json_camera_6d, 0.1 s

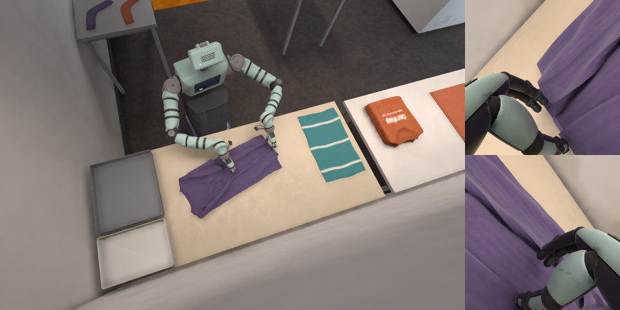R -13 78 1452, 0 38 93, 55 78 -31, 48, tips 12 9 105, 18 70 105, 3 70 106. L 256 -79 1513, 0 38 93, -55 -78 31, 48, tips 12 -9 105, 18 -69 105, 3 -69 106. Base. Camera 1430, 3 -34 -94
{"right": {"position": [-0.013, 0.078, 1.452], "rotation": [0.837, -0.507, 0.206, 0.547, 0.776, -0.314], "gripper": 0.048, "thumb": [0.012, 0.009, 0.105], "index": [0.018, 0.070, 0.105], "middle": [0.003, 0.070, 0.106]}, "left": {"position": [0.256, -0.079, 1.513], "rotation": [-0.838, 0.505, -0.208, -0.546, -0.777, 0.314], "gripper": 0.048, "thumb": [0.012, -0.009, 0.105], "index": [0.018, -0.069, 0.105], "middle": [0.003, -0.069, 0.106]}, "base": [0.000, 0.000, 0.000]}

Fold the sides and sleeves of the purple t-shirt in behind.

{"right": {"position": [-0.013, 0.078, 1.439], "rotation": [0.842, -0.499, 0.205, 0.539, 0.787, -0.299], "gripper": 0.048, "thumb": [0.012, 0.009, 0.105], "index": [0.018, 0.070, 0.105], "middle": [0.003, 0.070, 0.106]}, "left": {"position": [0.260, -0.081, 1.502], "rotation": [-0.843, 0.498, -0.204, -0.538, -0.785, 0.307], "gripper": 0.048, "thumb": [0.012, -0.009, 0.105], "index": [0.018, -0.069, 0.105], "middle": [0.003, -0.069, 0.106]}, "base": [0.000, 0.000, 0.000]}
